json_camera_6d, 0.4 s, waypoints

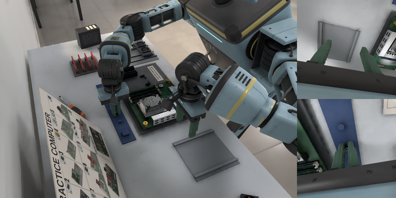R -131 51 1008, 2 75 66, -92 27 -29, 8. L 116 81 777, 1 75 66, -40 -60 69, 67. Base. Camera 732, -2 -75 -66
{"right": {"position": [-0.131, 0.051, 1.008], "rotation": [0.395, 0.601, -0.694, -0.918, 0.274, -0.285], "gripper": 0.008}, "left": {"position": [0.116, 0.081, 0.777], "rotation": [-0.915, 0.276, -0.294, -0.404, -0.602, 0.689], "gripper": 0.067}, "base": [0.000, 0.000, 0.000]}

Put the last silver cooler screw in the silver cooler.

{"right": {"position": [-0.131, 0.043, 1.001], "rotation": [0.405, 0.600, -0.690, -0.914, 0.280, -0.293], "gripper": 0.006}, "left": {"position": [0.116, 0.081, 0.777], "rotation": [-0.911, 0.283, -0.300, -0.412, -0.597, 0.689], "gripper": 0.067}, "base": [0.000, 0.000, 0.000]}
